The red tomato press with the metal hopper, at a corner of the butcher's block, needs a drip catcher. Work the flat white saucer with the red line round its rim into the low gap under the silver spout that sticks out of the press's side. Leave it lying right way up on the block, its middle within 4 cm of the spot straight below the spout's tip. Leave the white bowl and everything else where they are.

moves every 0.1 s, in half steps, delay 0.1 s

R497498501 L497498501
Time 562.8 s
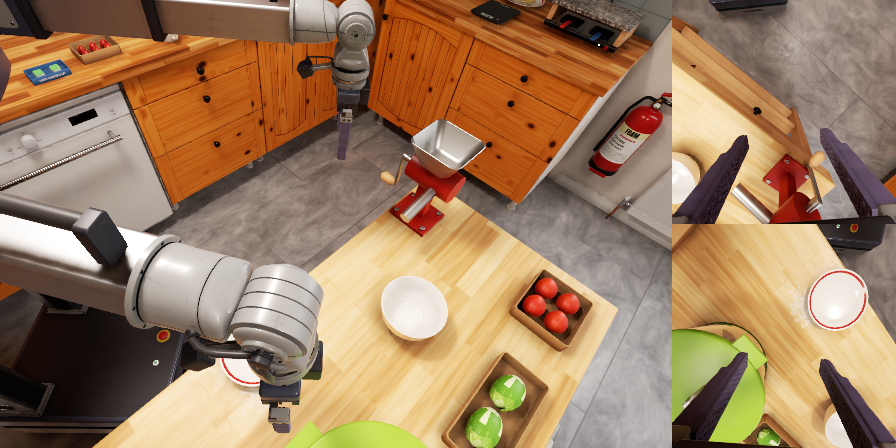C553 R495632282500600501500499600080e470570287 L514632406500600500499500600080e489570406

R490498503501496496500 L496498501499500496500
R481496506502492488500 L491496501500500489500
R466494511505486480500 L483496500500500483500
R454492518507482475500 L478492501500500477500
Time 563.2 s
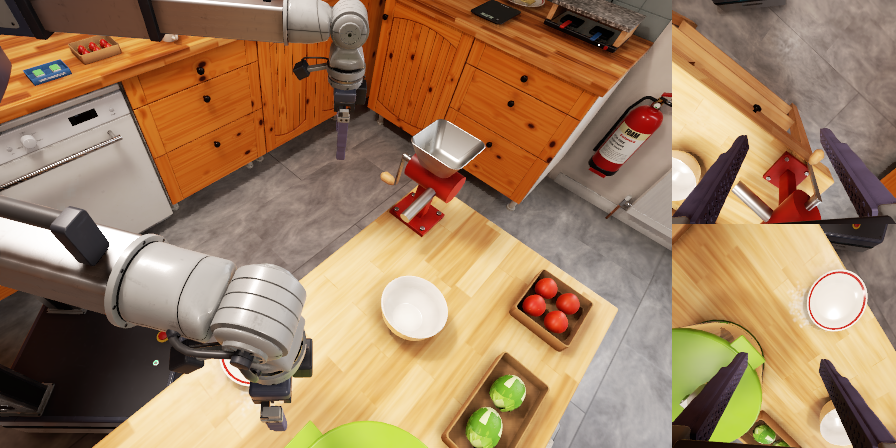C553 R492632283507600503494498600080e463570287 L513632406506600500499500600080e483570406

R448488522507478473500 L475490500499500472500
R446484526506476470500 L475486500499500472500
R444482527507476468500 L474484501499500472500
R441478528508476471500 L474482501499500472500
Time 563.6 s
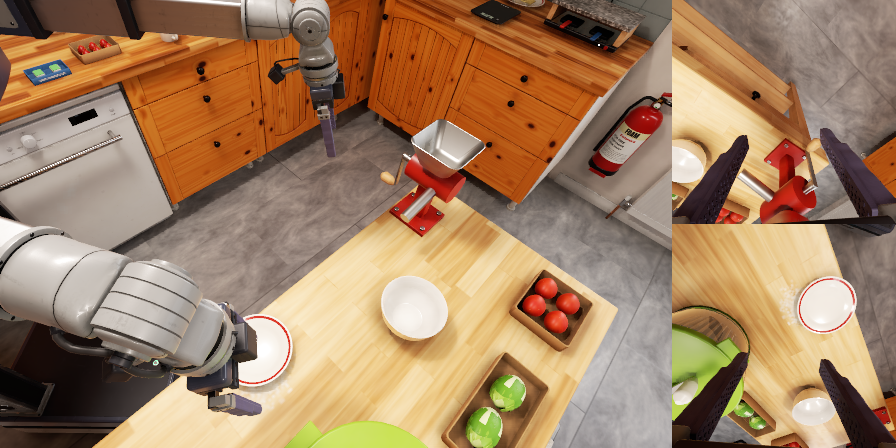C553 R481630287526596511477495597080e440570288 L508630406526597500500500600080e467570406

R440474532508476471500 L474478501500500470500
R437472533506478470500 L474476501499500472500
R432468536507478468500 L472474501499500472500
R430466537508476471500 L470470500499500472500
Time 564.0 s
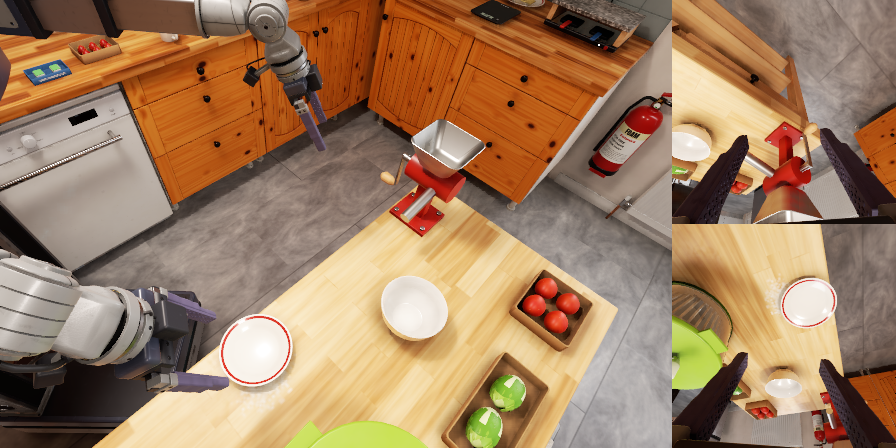C553 R468625294543588522460497592080e417570289 L502626406544590500500501600080e450570406

R437468533507480475500 L473470499500500475500
R448472528505484479500 L477474500501500479500
R468480518505490487500 L487484502500500487500
R487490508502494494500
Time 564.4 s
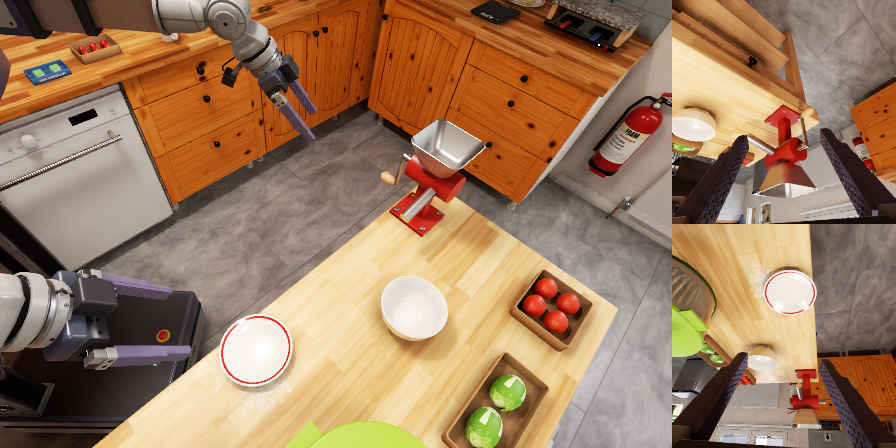C553 R457619299553579531450500586080e400570290 L497621406557582500500500600080e437570406

L500498500
hold
hold
hold
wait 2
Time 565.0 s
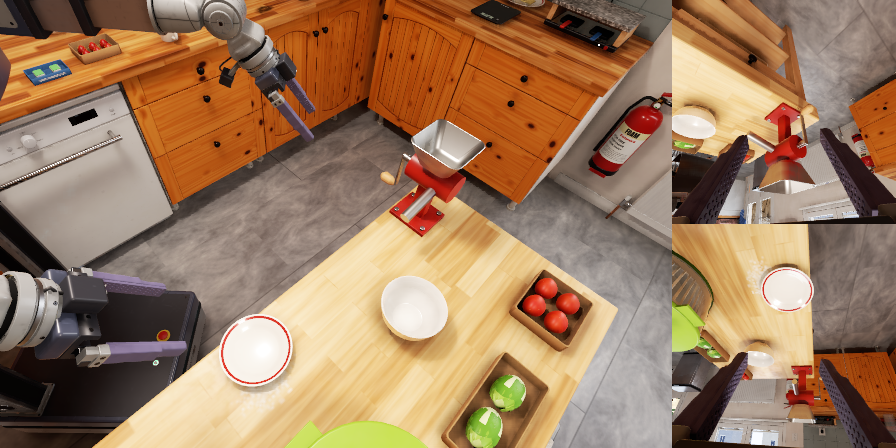C553 R456619300553579532449500586080e400570290 L498621406557582500500500600080e437570406

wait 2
R497504501 L499504502
R499514502e500516500 L499514502e498516499
R500526500e500526500 L500524500e498526499
R500534500e500536500 L500534500e498536499
R500544500e502542501 L500544500e503542499
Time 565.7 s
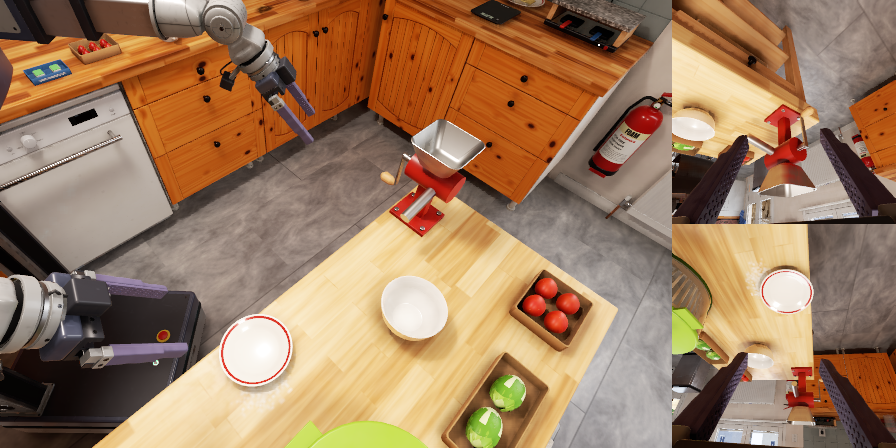C553 R456623300553579532449500586080e400574290 L498625406557582500500500600080e437574406

R500552500e504546501 L499552502e504546499
R500558500e506546502 L500558500e506546500
R500556500e504546501 L500556500e504546499
R500554500e502546501 L500554500e503546499
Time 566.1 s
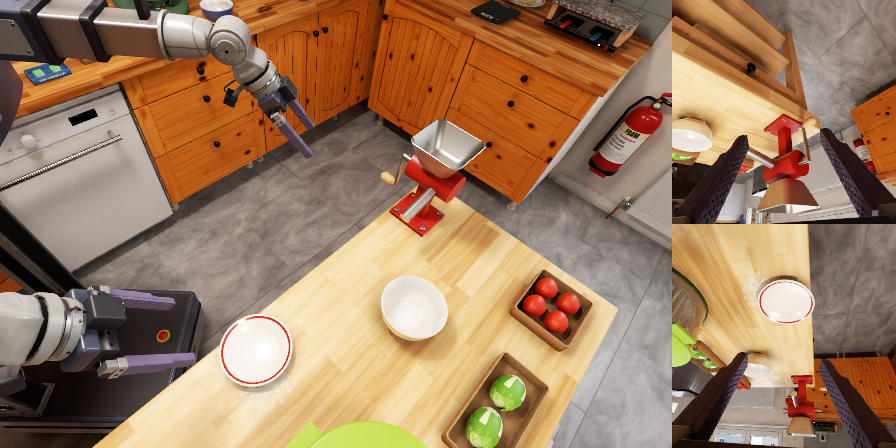C553 R456633300552580531449500586080e401584290 L498635406556583500500500600080e438584406

R497552501e500546500 L497552501e500546500
R497550501e499546502 L497550501e498546499
R500550500e500546500 L500550500e500546500
R500554500e502546501 L500554500e503546499
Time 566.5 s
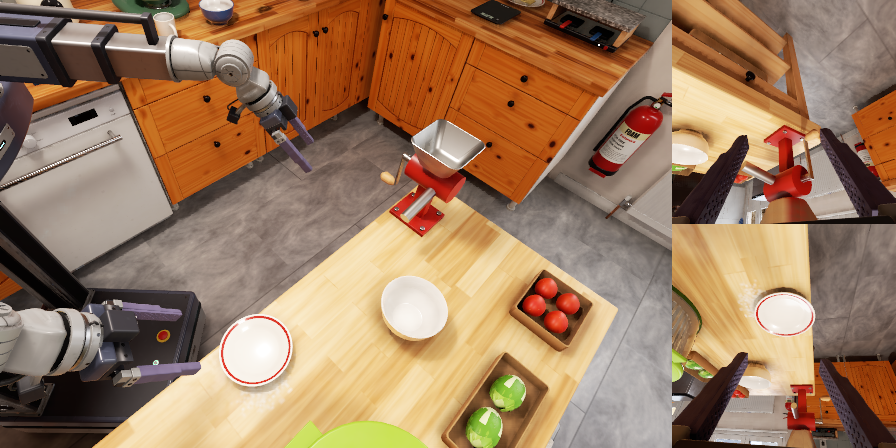C553 R456643300552580531449500586080e401594290 L497645406556583500500500600080e437594406

R500554500e502546501 L500554500e503546499
R500552500e500546500 L500552500e503546499
R500552500e500546500 L500552500e500546500
R500550500e500546500 L500550500e500546500
